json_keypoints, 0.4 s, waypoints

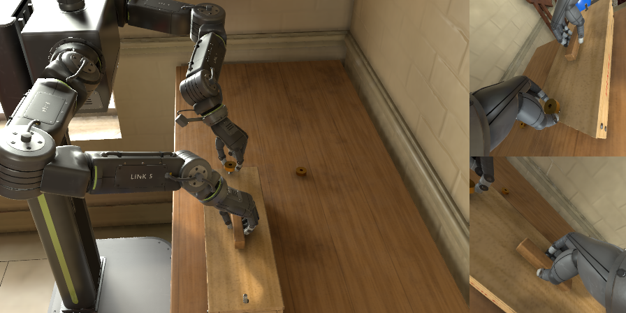R 410 -412 109, 0 2 -100, 100 9 0, 17, tips 13 24 105, 17 53 105, 4 53 105, -11 52 103, -23 52 91. L 408 -224 119, 1 0 -100, -77 64 -1, 13, tips 12 -22 104, 12 -58 105, 6 -37 53, -8 -36 47, -18 -35 43. Base. Camera 349 -1167 893, 6 78 -62, 100 -7 0
{"right": {"points": [410.4, -414.2, 228.5, 391.7, -413.4, 108.6, 428.2, -409.9, 108.5], "thumb": [13.0, 23.9, 104.6], "index": [16.8, 53.2, 104.8], "middle": [3.6, 53.0, 104.8], "ring": [-10.5, 52.1, 102.6], "little": [-22.6, 51.8, 91.2]}, "left": {"points": [407.1, -224.2, 239.3, 395.0, -213.7, 119.2, 420.6, -235.2, 119.4], "thumb": [12.3, -21.6, 104.2], "index": [12.2, -57.8, 104.9], "middle": [5.7, -37.4, 53.1], "ring": [-8.5, -35.8, 47.3], "little": [-18.5, -34.9, 43.0]}, "base": [0.0, 0.0, 0.000]}

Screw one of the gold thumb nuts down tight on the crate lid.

{"right": {"points": [409.8, -413.3, 228.9, 398.8, -411.7, 108.9, 420.2, -409.7, 108.9], "thumb": [14.1, 45.9, 96.6], "index": [17.3, 37.3, 98.8], "middle": [3.6, 48.1, 103.0], "ring": [-9.9, 50.3, 102.3]}, "left": {"points": [405.9, -225.5, 237.6, 398.9, -218.7, 117.6, 414.7, -231.7, 117.7], "thumb": [13.2, -32.8, 101.3], "index": [14.3, -45.6, 101.9], "middle": [5.7, -37.4, 54.0], "ring": [-8.5, -36.0, 47.2], "little": [-17.5, -34.0, 44.6]}, "base": [0.8, -0.3, 0.000]}
